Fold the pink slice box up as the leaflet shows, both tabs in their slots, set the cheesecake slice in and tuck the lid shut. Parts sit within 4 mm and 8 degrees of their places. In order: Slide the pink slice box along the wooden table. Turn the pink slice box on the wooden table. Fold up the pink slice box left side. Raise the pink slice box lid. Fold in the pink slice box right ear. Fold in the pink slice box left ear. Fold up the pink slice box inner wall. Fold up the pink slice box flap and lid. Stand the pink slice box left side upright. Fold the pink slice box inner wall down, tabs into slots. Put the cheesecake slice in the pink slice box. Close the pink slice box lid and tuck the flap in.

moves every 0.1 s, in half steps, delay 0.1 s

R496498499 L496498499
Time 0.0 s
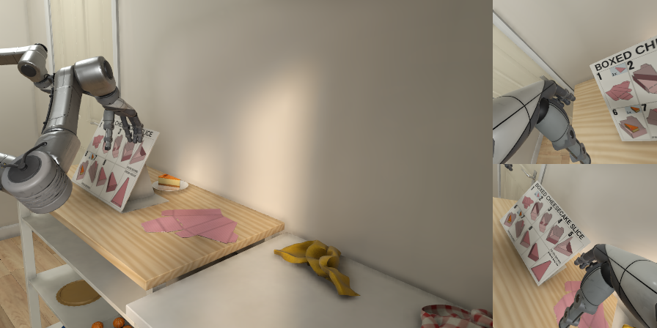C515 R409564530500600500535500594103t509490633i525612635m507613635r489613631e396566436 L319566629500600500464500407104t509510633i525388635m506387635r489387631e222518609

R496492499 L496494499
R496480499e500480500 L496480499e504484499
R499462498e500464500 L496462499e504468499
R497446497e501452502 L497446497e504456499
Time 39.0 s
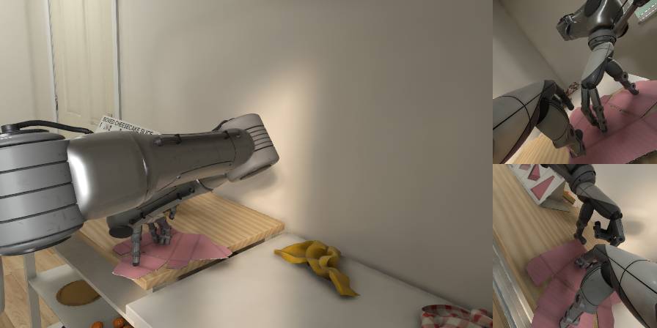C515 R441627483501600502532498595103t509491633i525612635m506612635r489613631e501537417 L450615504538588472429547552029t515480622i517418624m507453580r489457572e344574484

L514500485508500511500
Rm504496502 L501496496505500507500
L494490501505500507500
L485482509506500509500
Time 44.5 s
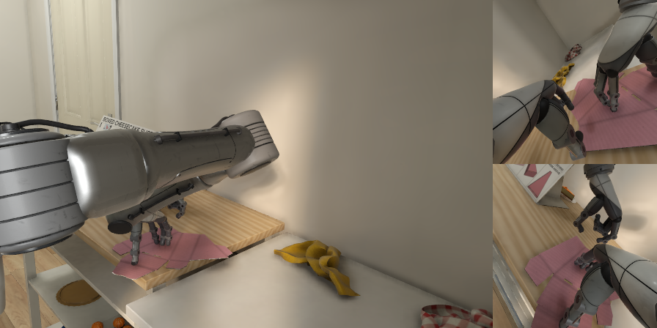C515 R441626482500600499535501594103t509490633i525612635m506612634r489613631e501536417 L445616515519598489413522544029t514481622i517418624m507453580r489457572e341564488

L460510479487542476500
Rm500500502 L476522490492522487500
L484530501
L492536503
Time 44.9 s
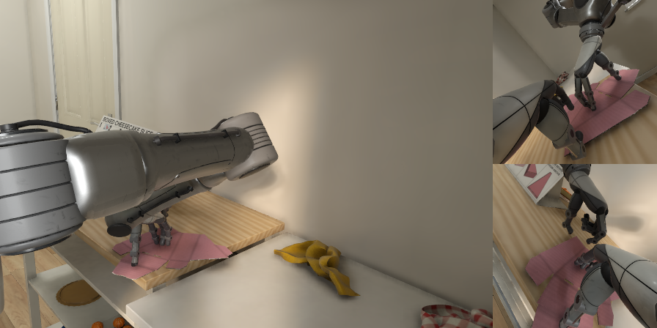C515 R441627482500600501535499594103t509490633i525612635m506612634r489613631e501537417 L439620512528594479426535558029t514481622i517418624m507453580r489457572e341570486

Rm501501502 L496538501e518510497
Rm501502502 L500530498
L504518497
Rm501502502 L507510495
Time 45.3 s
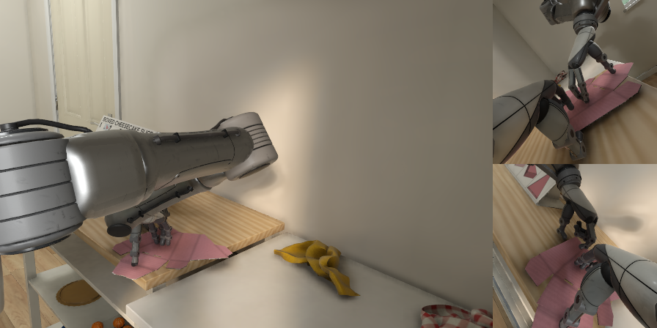C515 R441626482501600501535499593103t509490633i525612635m506612635r489613631e501537417 L439626512527594479426535558029t514481622i517418624m507453580r489457572e343572485

L511504492
Rm501502502 L514502487
Rm501503502 L516500487
L512498490498500498500
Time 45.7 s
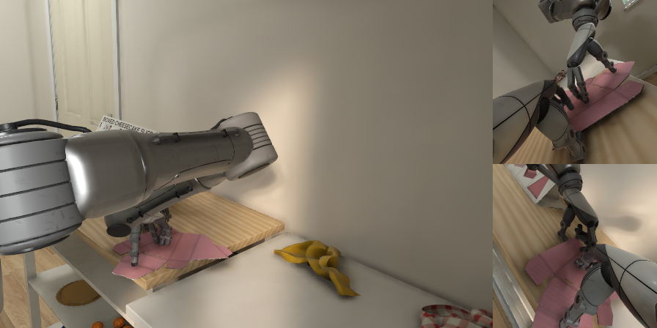C515 R441626482501600501536499593103t509490633i525612635m506612636r489613631e501537417 L441627511527594479426534558033t514484622i517418624m507453580r489457572e344572485

L511494492497500494500
L507486495494500491500t501495500
Rm501504501 L507480495492500489500t501493500
Rm501504500 L507476495489500486500t501492500
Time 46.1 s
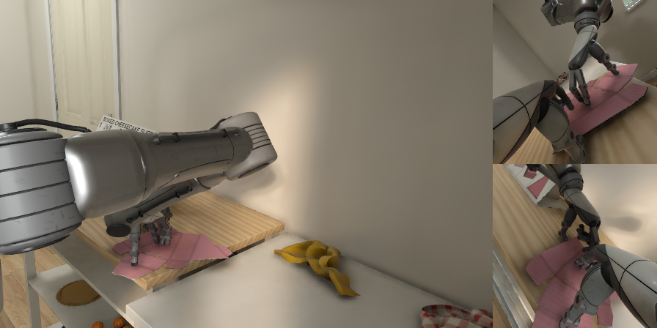C515 R441626482501600501536498593103t509490633i525612635m506611636r489613631e501537417 L442624510531592476428539557035t514486622i517418624m507453580r489457572e344573485

L511476492487502484500t502491500
Rm502505500 L514478489490502488500t502490499
L518482485t502489499
L523486480t502489499
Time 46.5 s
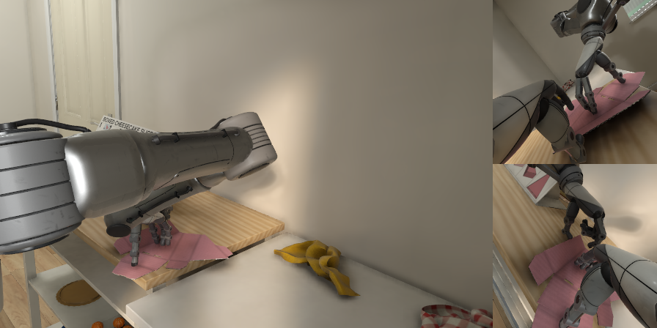C515 R441626482501600501536499593103t509490633i525612635m505612635r489613631e501537417 L443619510538588471431548555034t514485622i517418624m507453580r489457572e344574484

L528490477500500500500t502488500
Rm503505501 L532490474500500502500t502489500
L530484476e513492504
L529484478e513492504
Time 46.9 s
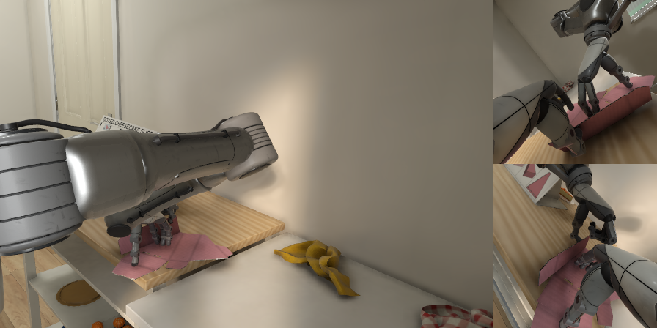C515 R441626481501600501536499593103t509490633i525612635m507612635r489613631e501537417 L449617505537589471431547555025t515476622i517418624m507453580r489457572e345573485

L525488481t500498500
Rm502505500 L514492487500500500500t500499500
L503492495503500504500t500501500
L491482506508500511500
